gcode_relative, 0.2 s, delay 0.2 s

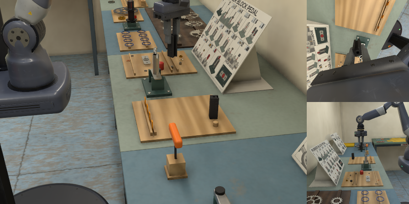R 522 -65 1063, 0 0 -100, -87 -50 0, 22. Base. Camera 295 -1205 1456, 13 87 -47, 99 -15 -2

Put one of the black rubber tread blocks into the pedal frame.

G91 G1 X-9.1 Y10.5 Z7.5 A-0.1 B0.0 C-7.5 S16.7
